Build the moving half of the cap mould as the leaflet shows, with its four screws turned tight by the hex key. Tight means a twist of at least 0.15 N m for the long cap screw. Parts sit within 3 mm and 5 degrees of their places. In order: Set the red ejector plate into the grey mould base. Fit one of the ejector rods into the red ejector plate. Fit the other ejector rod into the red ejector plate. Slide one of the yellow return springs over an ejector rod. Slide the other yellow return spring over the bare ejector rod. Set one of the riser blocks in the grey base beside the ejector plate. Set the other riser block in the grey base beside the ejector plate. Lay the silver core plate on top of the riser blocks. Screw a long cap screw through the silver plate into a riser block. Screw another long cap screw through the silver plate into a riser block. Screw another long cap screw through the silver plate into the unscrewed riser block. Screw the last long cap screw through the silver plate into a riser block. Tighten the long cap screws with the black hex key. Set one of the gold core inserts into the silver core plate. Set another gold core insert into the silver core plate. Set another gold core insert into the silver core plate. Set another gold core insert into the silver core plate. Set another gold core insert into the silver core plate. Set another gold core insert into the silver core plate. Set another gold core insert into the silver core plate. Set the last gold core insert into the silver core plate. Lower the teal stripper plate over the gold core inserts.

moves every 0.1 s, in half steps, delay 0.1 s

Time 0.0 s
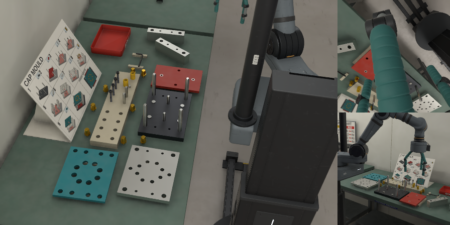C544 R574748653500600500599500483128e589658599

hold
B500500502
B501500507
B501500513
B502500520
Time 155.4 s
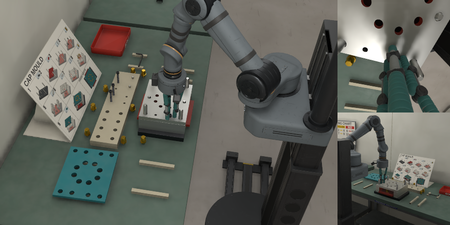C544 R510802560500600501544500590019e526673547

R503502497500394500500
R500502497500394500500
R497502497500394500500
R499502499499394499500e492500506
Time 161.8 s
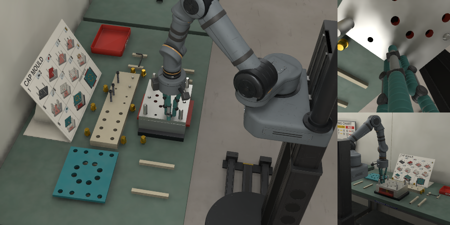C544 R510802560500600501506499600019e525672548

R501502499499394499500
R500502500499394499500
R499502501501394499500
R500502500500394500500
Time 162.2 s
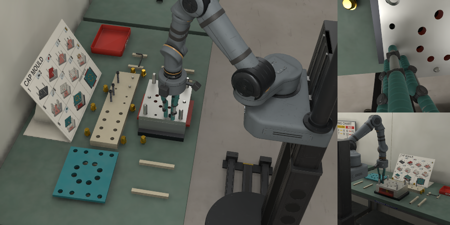C544 R510802560500600501441499581019e524672549

R501502499499394499500
R501502501500398497500
R501502499500422500500e496500502
R503502497500448500500
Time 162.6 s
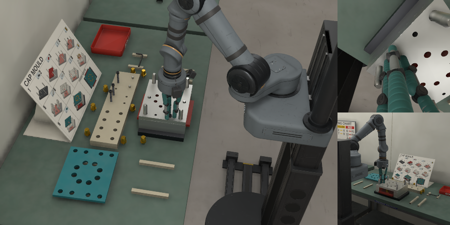C544 R510802560500600501400500509019e522671551

R504502496500472500500
hold
hold
hold
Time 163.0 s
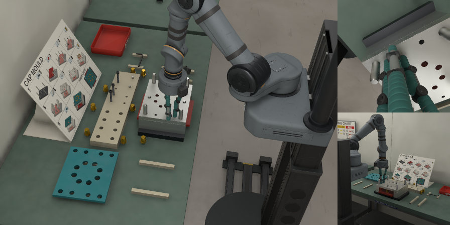C544 R510802560500600501400500491019e521671551

R499502501500520500491
R499502501500542500491
R499502501500570500493
R500500503500592500500
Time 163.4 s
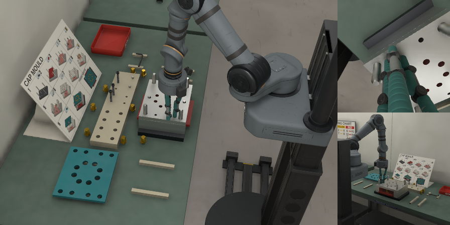C544 R510802559500600500401500511013e522671551

R500500503501604499500e515506484
R500500503501608499500
R500500503501608501500
R500500503501608501500
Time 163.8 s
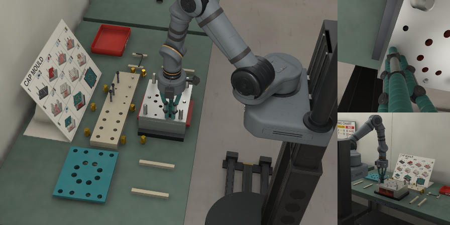C544 R510802559501600501428500570013e524672548

R500500503501606501500
R500500503501608501500
R500500503500608500500
R500500503500606500500
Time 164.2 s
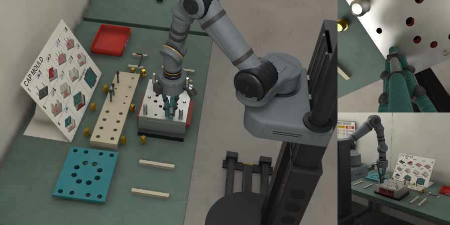C544 R510802559500600501510499599012e526673547

R500500503501606501500
R500500503501606501500
R500500503501606501500
R500500503500606500500
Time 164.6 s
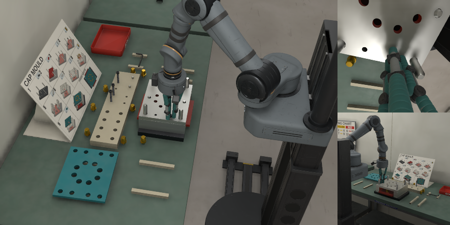C544 R510802559500600501578500563012e527674546

R500500503500604500500
R500500503501604501500
R500500503503606500500
R500500503501606499500
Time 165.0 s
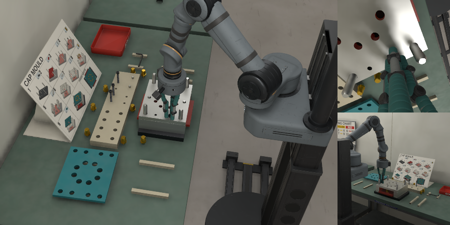C544 R510802560500600500599500490012e528674545

R500500503500606500500
R500500503501606501500e515506492
R500500503503606500500
R500500503503606500500
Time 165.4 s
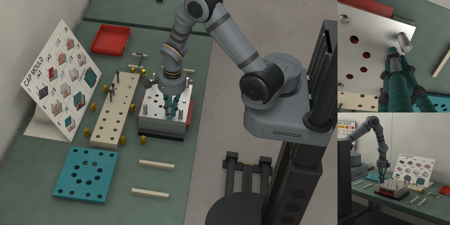C544 R510802560500600500563500422012e530675544

R500500503500606500500
R500500503500600500500
R500500503503578500500
R500500503503550500506
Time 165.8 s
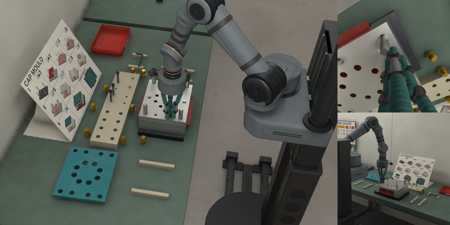C544 R510802560500600500493500400012e530675544

R500500503500510500500
R501500501500472500500
R500502500500434500500
R501502499499406499500
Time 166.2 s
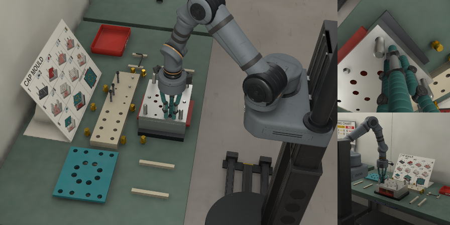C544 R510802560500600501494501400019e530675544

R503502497499396499500
R501502499500394500500
R501502499500394500500
R503502497499394499500
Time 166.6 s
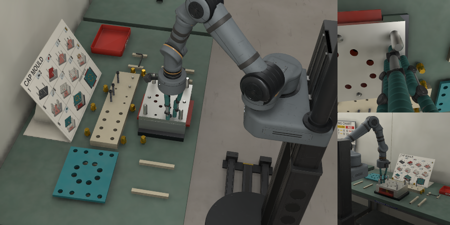C544 R510802560500600501566501425019e529674545

R501502499500394500500
R499502499500394500500
R499502499499394499500
R501502499499396499500
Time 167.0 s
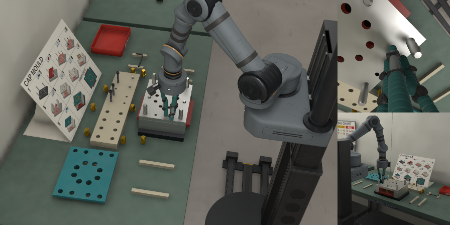C544 R510802560500600501600500494019e527674546

R501502501499394499500
R500502500499394499500
R501502499499396499500
R500502497499394499500
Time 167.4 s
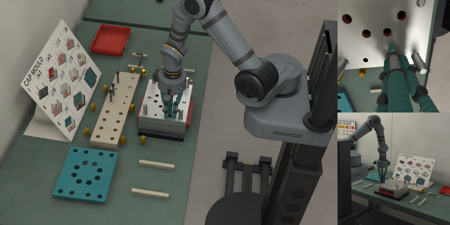C544 R510802560500600501575499566019e525673548

R503502497500394500500e510504490
R503502497499394499500
R507502496499394499500
R500502500500394500500
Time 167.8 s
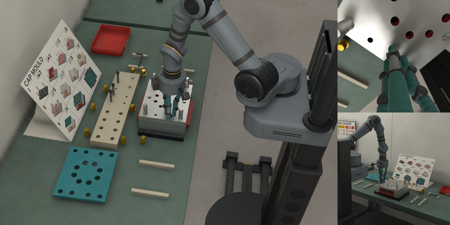C544 R511802560500600500506500600019e526673548

R496502502500394500500
R499502499499396499500
R501502499500394500500
R503502500501394499500
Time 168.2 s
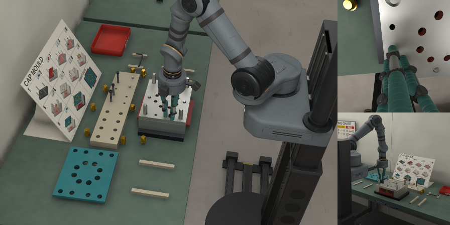C544 R510802560500600500434500575019e524672549

R501502501501394499500e490500505
R499502501499398499500
R501502499499420499500e495498506
R501502499500448500500
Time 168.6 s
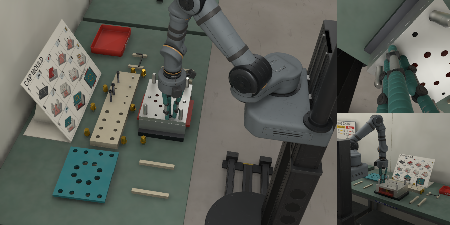C544 R510802560500600501400500509019e522671551

R504502496500474500500
hold
hold
hold
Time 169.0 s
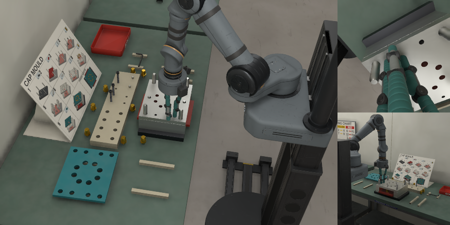C544 R510802560500600501400500491018e522671551

R500502500500518500492
R500500500500540500500
R499502501500570500493
R499500501500594500500
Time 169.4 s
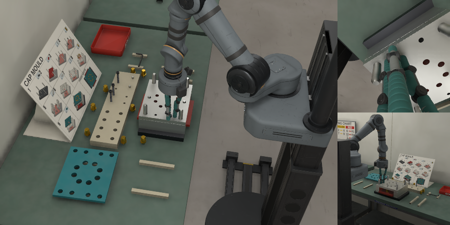C544 R510802559500600500401500511014e522671550

R500500503500606500500e512508490
R500500503500608500500
R500500503503608500500
R500500503501606499500
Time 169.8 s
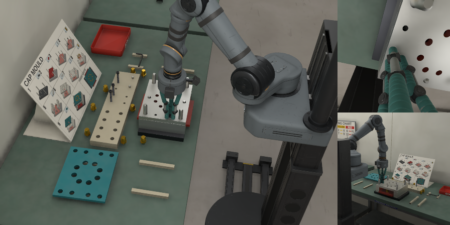C544 R510802559500600500436500577013e524672548

R500500503500606500500
R502500504501606501500
R502500504501606501500
R500500503501606501500e512506490
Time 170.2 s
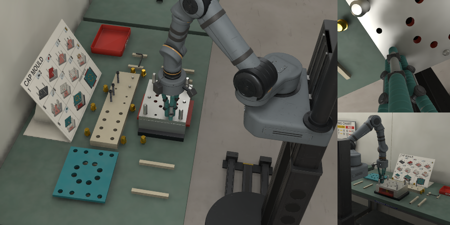C544 R510802559500600501509499600013e526673547

R500500503500606500500
R500500503500606500500
R500500503501608501500
R500500503503606500500
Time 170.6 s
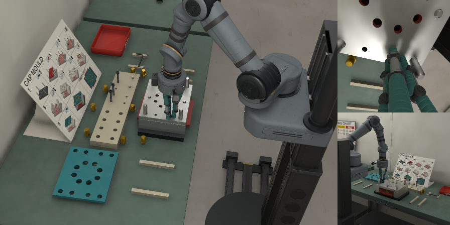C544 R510802560500600500577500563013e528674546

R500500503503606500500
R500500503501606501500
R500500503501606501500
R500500503500604500500
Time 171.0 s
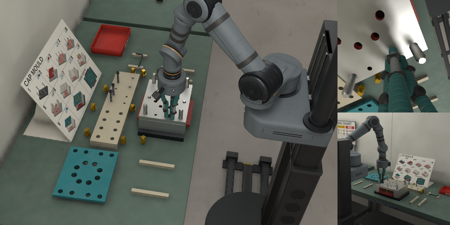C544 R510802559500600501600500499013e528674545

R500500503500604500500
R500500503501606501500e514504494
R500500503501606501500
R500500503501606501500
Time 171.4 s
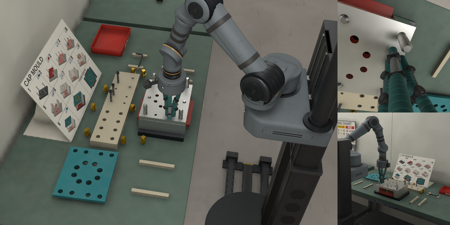C544 R510802560500600500563500422013e530675544

R500500503501606499500
R500500503501602499500
R500500503501580501500
R500500503501550501506
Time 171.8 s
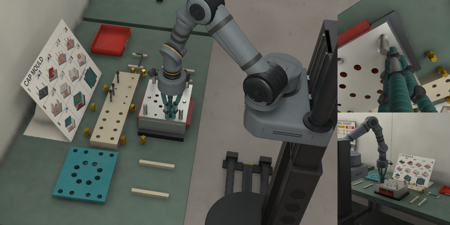C544 R510802560500600500493500400013e531675544

R500500503500510500500
R500500503500472500500
R500502500501434499500
R501502499501406499500
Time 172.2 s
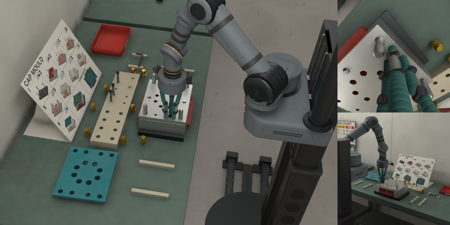C544 R510802560500600500494500400019e530675544

R503502497499394499500e499498501
R503502497499394499500
R503502497499394499500
R503502497499394499500
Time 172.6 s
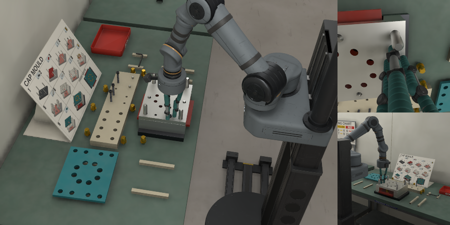C544 R510802560500600501565501424019e529675544

R501502499500394500500
R499502499500394500500
R497502497499394499500e496502504
R500502500499394499500
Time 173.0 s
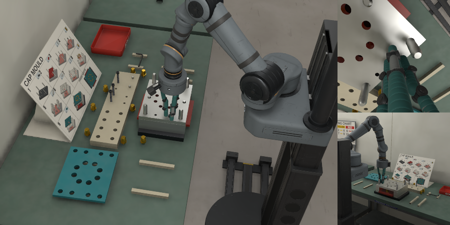C544 R510802560500600501599500484019e529674545

R503502500499394499500
R501502499499394499500
R501502499499394499500
R501502499499394499500
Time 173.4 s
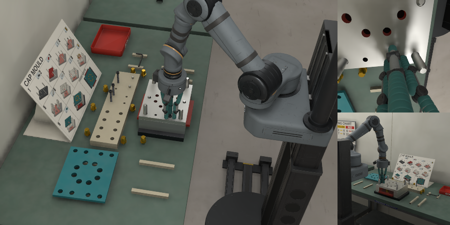C544 R510802560499600501575500566019e527673546

R501502499499394499500
R500502500500394497500
R499502504499396499500e496502504
R499502501499394499500
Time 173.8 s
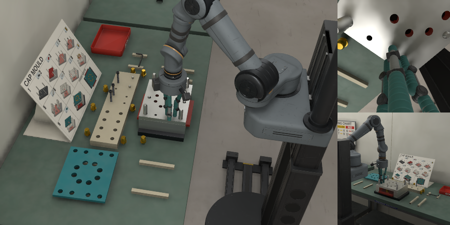C544 R510802560500600501506499600019e526673547

R501502499500394500500
R501502499500394500500
R500502500499394499500
R500502503499394499500
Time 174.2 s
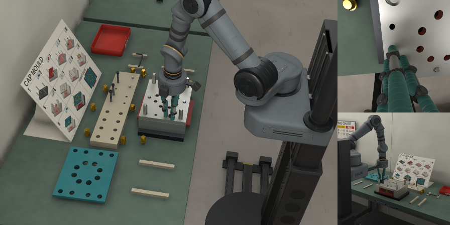C544 R510802560500600501434499575019e524672549

R501502501499394499500
R501502499500398500500
R501502496501420499500
R504502496500448500500
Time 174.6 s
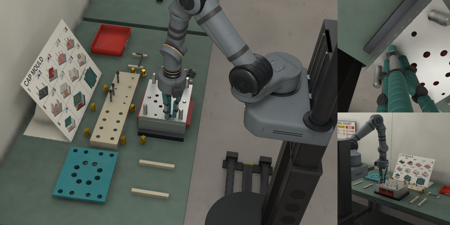C544 R510802560500600501400500509019e522671551

R504502496500474500500
hold
hold
hold
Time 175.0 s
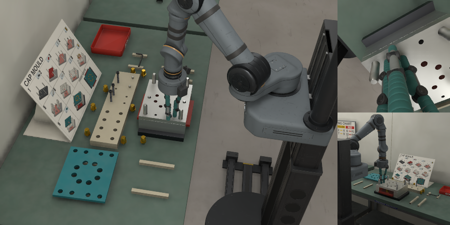C544 R510802560500600501400500491019e521671551

R500502500499518499493
R500502500499540499500e508506494
R499502501500570500500
R501500501501594501500
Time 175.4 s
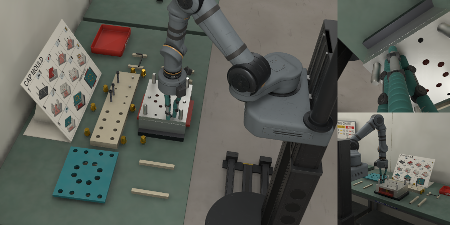C544 R510802560500600500401500511013e522672550

R500500503501604501500
R500500503500608500500
R500500503500608500500e512508490
R500500503500606500500
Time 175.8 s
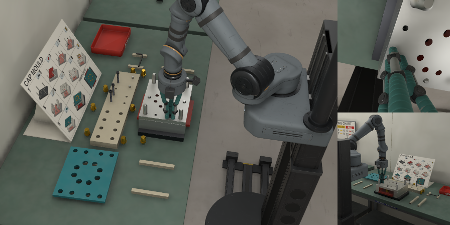C544 R510802559500600500436500577013e525672548

R500500503500608500500
R500500503500608500500
R500500503501606501500
R500500503503604500500e511504488
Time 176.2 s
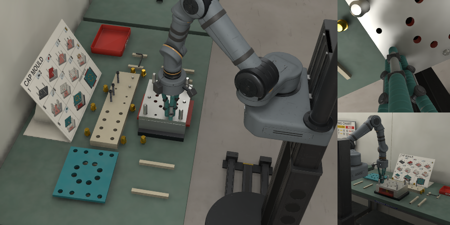C544 R510802560500600500510500599013e526673547

R500500503501604501500
R500500503501606501500
R500500503500606500500
R500500503500606500500
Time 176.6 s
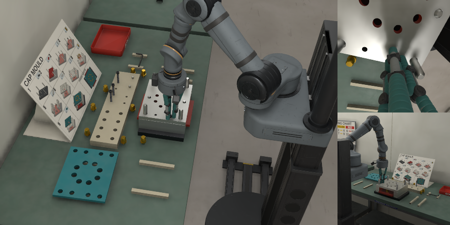C544 R510802559500600501577500563013e528674546

R500500503501606501500
R500500503501606501500
R500500503500606500500
R500500503500606500500
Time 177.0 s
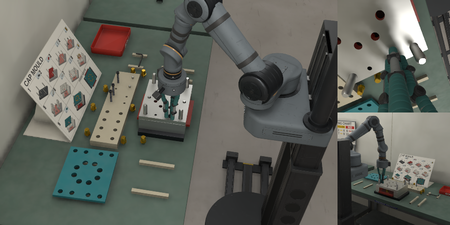C544 R510802560500600500600500499013e528674545

R500500503503606500500e510504493
R500500503503606500500
R501500501501606501500
R500500503500606500500
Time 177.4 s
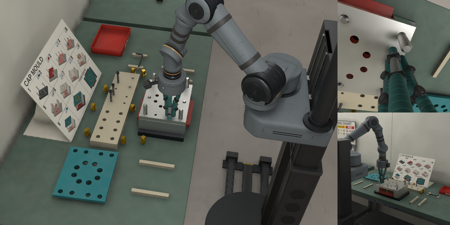C544 R510802560500600501563501422013e530675544

R500500503500606500500
R500500503503602500500
R501500501503578500500
R500500503500548500506
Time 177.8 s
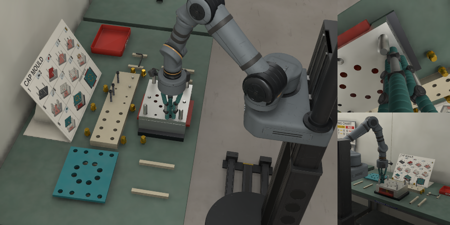C544 R510802560500600501492501400013e530675544

R500500503500510500500
R500500503500472500500e504502498
R500502500500434500500
R501502496500406500500
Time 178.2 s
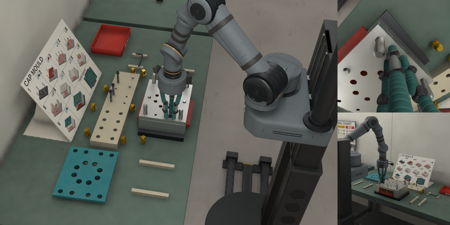C544 R510802560500600500495500400019e531676544

R503502497500396500500
R503502497500394500500
R501502499501394499500
R500502500500394500500
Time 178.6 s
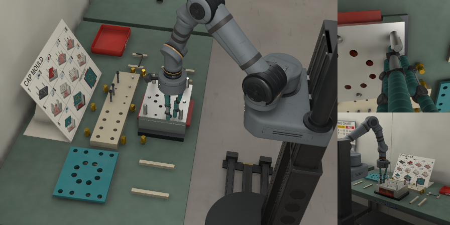C544 R511802560500600501565501424019e530675544

R499502499499394499500
R500502500499394499500e500498503
R500502497500394500500
R500502497499394499500
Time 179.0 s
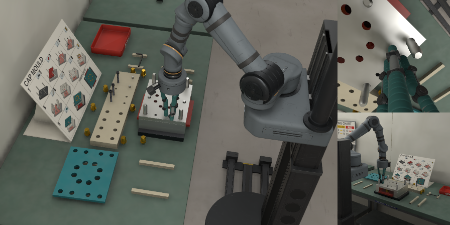C544 R510802560500600501600500493019e529674545

R501502501499394499500
R499502504499394499500
R500502500499394499500
R503502497500394500500
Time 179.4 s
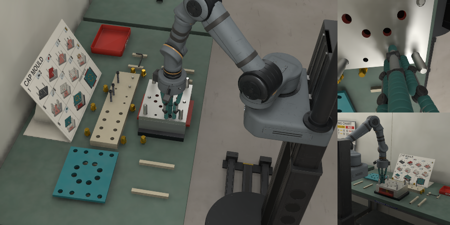C544 R510802560500600501575500566019e527674546

R504502496500394500500
R503502497500394500500e497502500
R500502500499394499500
R500502500501394499500
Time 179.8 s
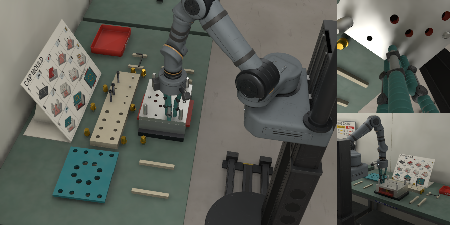C544 R510802560500600500506500600019e526673547

R499502501500394500500
R500502500499396499500
R501502501500396497500
R503502500500394500500
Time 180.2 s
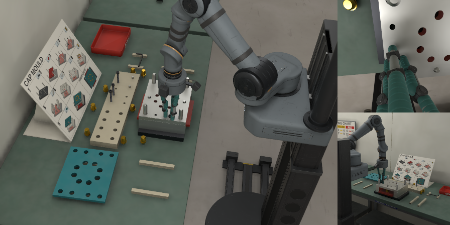C544 R510802560500600501441499581019e525672548

R501502499500392500500
R500502497499398499500e492500506
R501502499499420499500
R506502497500448500500
